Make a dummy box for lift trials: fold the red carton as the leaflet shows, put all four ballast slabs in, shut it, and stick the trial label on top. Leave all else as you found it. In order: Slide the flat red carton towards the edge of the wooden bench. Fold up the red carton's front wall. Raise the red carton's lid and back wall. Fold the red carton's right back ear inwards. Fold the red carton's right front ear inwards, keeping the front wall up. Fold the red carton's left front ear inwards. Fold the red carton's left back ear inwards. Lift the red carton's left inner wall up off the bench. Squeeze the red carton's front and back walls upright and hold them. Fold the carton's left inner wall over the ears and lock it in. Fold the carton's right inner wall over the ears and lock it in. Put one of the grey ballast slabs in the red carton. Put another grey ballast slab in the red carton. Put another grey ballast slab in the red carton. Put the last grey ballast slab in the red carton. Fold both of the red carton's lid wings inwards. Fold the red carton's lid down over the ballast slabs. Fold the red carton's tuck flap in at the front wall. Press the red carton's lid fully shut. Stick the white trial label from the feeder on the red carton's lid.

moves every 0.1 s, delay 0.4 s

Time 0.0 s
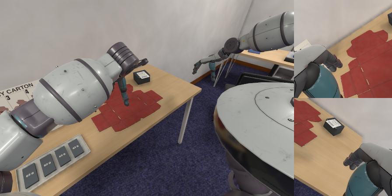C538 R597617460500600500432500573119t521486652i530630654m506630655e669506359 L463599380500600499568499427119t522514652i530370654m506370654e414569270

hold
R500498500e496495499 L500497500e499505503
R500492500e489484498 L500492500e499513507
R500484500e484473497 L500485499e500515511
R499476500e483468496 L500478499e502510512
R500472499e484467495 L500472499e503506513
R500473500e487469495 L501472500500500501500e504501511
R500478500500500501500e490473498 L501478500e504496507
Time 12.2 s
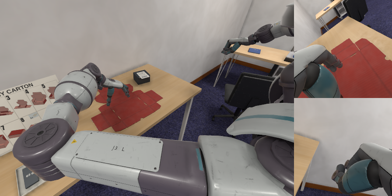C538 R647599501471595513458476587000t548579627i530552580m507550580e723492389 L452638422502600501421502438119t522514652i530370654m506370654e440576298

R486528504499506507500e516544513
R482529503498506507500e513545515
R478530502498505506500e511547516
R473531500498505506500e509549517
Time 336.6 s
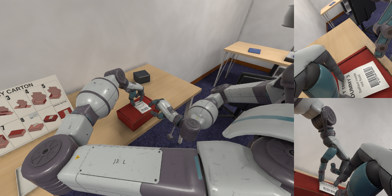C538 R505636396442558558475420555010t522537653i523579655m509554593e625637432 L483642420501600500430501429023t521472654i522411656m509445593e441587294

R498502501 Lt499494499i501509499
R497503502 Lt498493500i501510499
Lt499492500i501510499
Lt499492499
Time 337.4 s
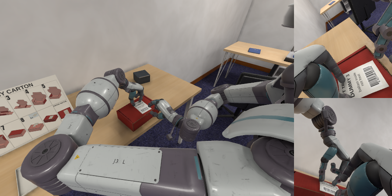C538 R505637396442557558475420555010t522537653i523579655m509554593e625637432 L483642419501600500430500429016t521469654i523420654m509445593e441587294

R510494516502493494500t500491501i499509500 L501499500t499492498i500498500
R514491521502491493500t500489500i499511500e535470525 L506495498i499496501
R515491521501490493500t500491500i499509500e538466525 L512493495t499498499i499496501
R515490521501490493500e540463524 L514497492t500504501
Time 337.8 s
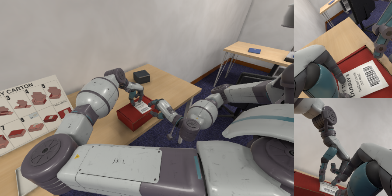C538 R505637396442557558475420554010t522536653i523579655m509554593e625637432 L482642419500600499429500429015t521469654i523421654m509445593e441587294

R515490521501490493500e542463521 L513504491t501505501
R516489523500490493500e545460519 L507509495t501505501
R516489526499490493500e548458517 L502509499
R516487529499490494500e549456513 L500508501
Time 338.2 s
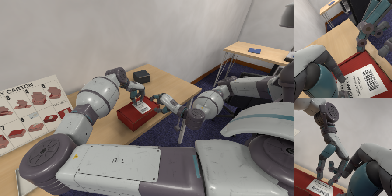C538 R510634405441562552460422548029t521524653i522592655m509554593e637627441 L485640418501600500429500429010t520462652i523418655m509445593e440586293

R515487531498490494500e549456509 L500509500i500499500
R514487532497491494500e548457505 L500504500i500498500
R513487533496492494500e546459502 L500498499
R513487533496492495500e543461498 L505494494
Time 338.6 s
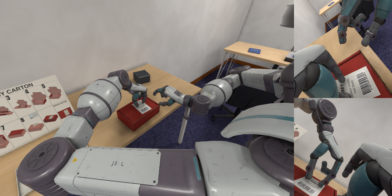C538 R516630412441567546448425542031t521523654i522593655m509554593e654611448 L488642416501600500429501429014t521467653i523418655m509445593e440587291

R514487532496492495500e540463496 L509492489
R514486531497492495500 L512497487e498495491
R514486532497492494500 L510505488
R513486533496492494500 L506509493
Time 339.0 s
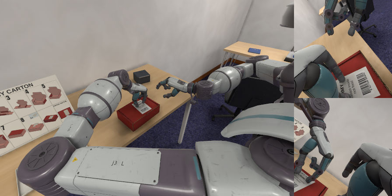C538 R522625424442573536437431537031t521523654i522593655m509554593e673594450 L488642416501600500429500429016t521467653i523417655m509445593e440587291

R512488530496492495500 L502510498
R508491519 L500508500
R504497508499498499500 L500508500
L500503500i499500500
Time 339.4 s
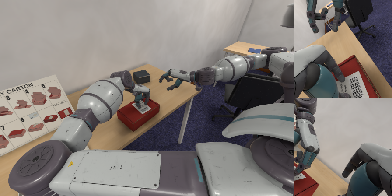C538 R528620436444578527428438532031t521523654i522593655m509554593e688580448 L492641412500600500429500429016t521468653i523416655m509445593e439585288

L501497499t500499500
L505493494i500501500
L510492489
L512498486
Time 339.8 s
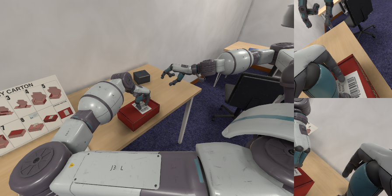C538 R532617444446582520423442528031t521523654i522593655m509554593e695573445 L492642411500600500429500429016t521468653i523416655m509445593e439586287

L510505487
L505509493
L502509498
L500509500
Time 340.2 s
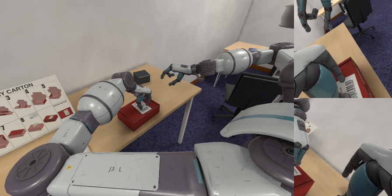C538 R531617444446582520423443528031t521523654i522593655m509554593e695573445 L495640408501600500429500429015t521467653i523417655m509445593e439585285

L500508500e500500501
L500509500i500499500
hold
Lt501500500
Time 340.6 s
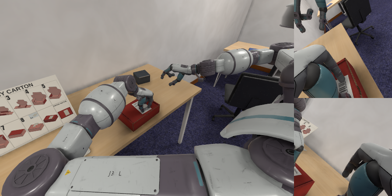C538 R531617444446582520423443528031t521523654i522593655m509554593e695573445 L497643405501600500429501429015t521467653i523417655m509445593e439587283

hold
R499500501
hold
L500502500t500505501i499494501
L500491499t501510500i499489500
L497479496t501515500i498484500
L492468491t500513500i499487500
L485468481t500507500i500494500e497483479
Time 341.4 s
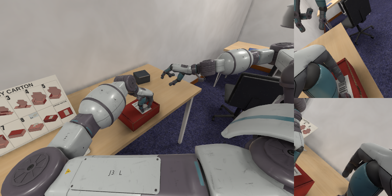C538 R532617444446582520423443528031t521523654i522593655m509554593e695573445 L497643405500600500429500429016t521467653i523417654m509445593e439586283

L475473469i500499500e498483466
L467477461e499484454
L465480458i500501500
L466480457
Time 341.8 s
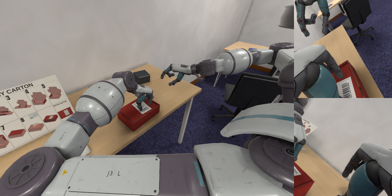C538 R531617445446582520423443529031t521523654i522593655m509554593e695573445 L496637404501600500429500429033t522478653i521405655m509445593e438583281

L466479458
L466479458
L465480458e508485461
L472484467
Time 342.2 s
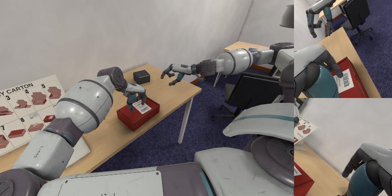C538 R531617444446582520423443528031t521523654i522593655m509554593e695573445 L486626392501600501429501429039t522483653i521401655m509445593e438577264

L485492483
hold
hold
hold
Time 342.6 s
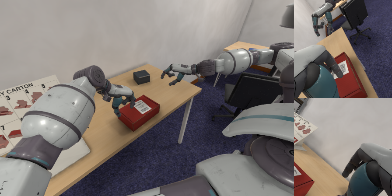C538 R531617444446582520423443528031t521523654i522593655m509554593e695573445 L470617373501600501429501429039t522483653i521402655m509445593e440572246

hold
hold
hold
L500500500
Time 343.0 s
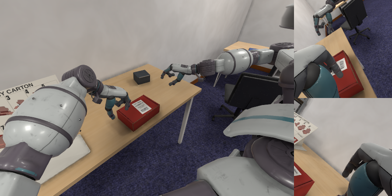C538 R531617444446582520423443529031t521523654i522593655m509554593e695573445 L466615369501600500429501429039t522483653i521402655m509445593e441571242

hold
hold
hold
hold
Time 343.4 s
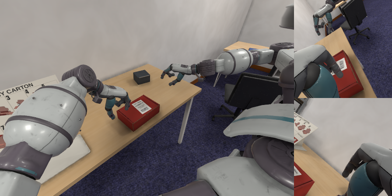C538 R531617444446582520423443528031t521523654i522593655m509554593e695573445 L466615369501600500429501429039t522483653i521402655m509445593e441571242

hold
hold
hold
hold
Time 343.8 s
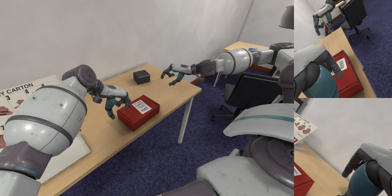C538 R531617444446582520423443528031t521523654i522593655m509554593e695573445 L466615369501600500429501429039t522483653i521402655m509445593e441571242

hold
hold
hold
hold
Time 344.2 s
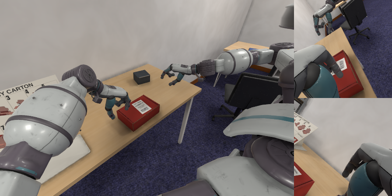C538 R531617444446582520423443528031t521523654i522593655m509554593e695573445 L466615369501600500429501429039t522483653i521402655m509445593e441571242

done
